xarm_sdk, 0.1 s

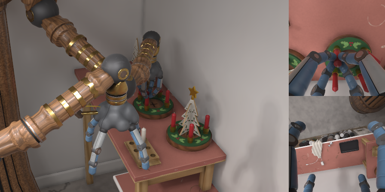R 677 -41 343, 0 0 -100, 0 100 0, 195, tips 0 -110 179, 109 0 179, 0 109 179, -109 0 179. L 354 613 126, -3 0 -100, -98 -21 3, 14, tips 0 18 178, 16 0 179, 0 -15 178, -18 0 178. Base. Camera 1312 -848 1147, -48 72 -51, 82 57 3
right.set_servo_cartesian([677.0, -40.9, 342.5, -180.0, -0.1, -180.0])
right.set_gripper_position(850)
right.move_thumb(0.0, -109.6, 178.9)
right.move_index(109.4, -0.1, 179.0)
right.move_middle(0.0, 109.4, 179.0)
right.move_ring(-109.4, -0.1, 179.0)
left.set_servo_cartesian([354.3, 612.8, 125.7, 178.2, 0.2, -78.1])
left.set_gripper_position(61)
left.move_thumb(0.0, 18.2, 178.1)
left.move_index(15.6, 0.3, 178.6)
left.move_middle(0.3, -15.5, 178.4)
left.move_ring(-18.2, 0.3, 178.2)
base.move(0.0, 0.0, 0.0)

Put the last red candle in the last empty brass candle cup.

right.set_servo_cartesian([677.1, -40.9, 342.5, -180.0, 0.0, -180.0])
left.set_servo_cartesian([353.7, 612.6, 120.7, 178.2, 0.2, -78.2])
left.set_gripper_position(1)
left.move_thumb(0.0, 6.3, 171.3)
left.move_index(-0.4, 1.2, 169.6)
left.move_middle(-0.5, 0.6, 169.4)
left.move_ring(-2.1, 1.1, 169.2)
